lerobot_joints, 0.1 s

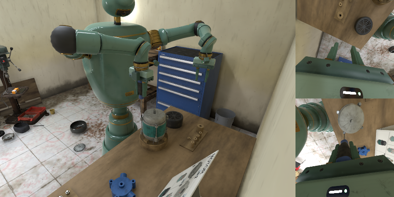R joints 112 22 -102 118 129 -93 17, 349 -48 311, 1 0 -100, 97 24 1, 29. L joints 129 68 -125 118 130 -99 16, 391 337 312, 0 0 -100, -86 -50 0, 40. Torso joints 408. Base. Camera 971 -456 676, -72 52 -47, 58 82 1
{"right_j1.pos": 111.9, "right_j2.pos": 22.0, "right_j3.pos": -102.2, "right_j4.pos": 118.2, "right_j5.pos": 129.3, "right_j6.pos": -93.0, "right_j7.pos": 17.3, "right_grip.pos": 26, "left_j1.pos": 128.8, "left_j2.pos": 67.6, "left_j3.pos": -125.2, "left_j4.pos": 118.1, "left_j5.pos": 130.0, "left_j6.pos": -98.6, "left_j7.pos": 16.3, "left_grip.pos": 36, "t1.pos": 408.2, "forward.pos": 0.0, "left.pos": 0.0, "turn_left.pos": 0.0}

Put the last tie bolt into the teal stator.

{"right_j1.pos": 115.8, "right_j2.pos": 21.0, "right_j3.pos": -106.4, "right_j4.pos": 118.0, "right_j5.pos": 130.1, "right_j6.pos": -87.9, "right_j7.pos": 41.6, "right_grip.pos": 17, "left_j1.pos": 128.9, "left_j2.pos": 67.6, "left_j3.pos": -125.1, "left_j4.pos": 118.0, "left_j5.pos": 130.1, "left_j6.pos": -98.7, "left_j7.pos": 16.3, "left_grip.pos": 36, "t1.pos": 407.5, "forward.pos": 0.0, "left.pos": 0.0, "turn_left.pos": 0.0}
